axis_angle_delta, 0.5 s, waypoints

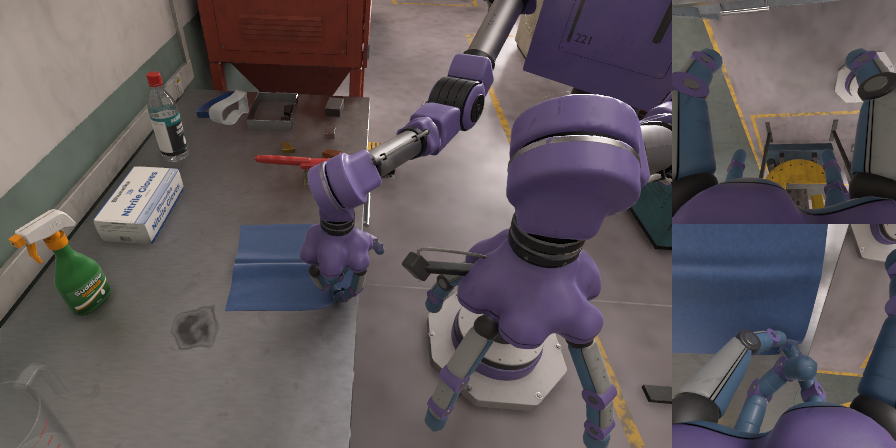R 731 -143 20, 0 0 -100, -8 100 0, 1, tips 0 -9 179, 140 0 160, 0 11 180, 26 0 113. L 787 200 252, -2 8 -100, -13 -99 -8, 195, tips 0 110 179, 110 0 179, 0 -110 179, -110 0 179. Camera 1112 256 702, -51 -54 -67, -73 68 1

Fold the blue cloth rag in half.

right position: 0.2 -2.2 2.4; rotation: -0.08 0.01 -1.00 0.8; gripper: 0.1; thumb: 0.0 0.1 0.0; index: -0.1 0.0 0.0; middle: 0.0 -0.2 -0.1; ring: 0.0 0.0 0.1
left position: 0.0 0.0 0.0
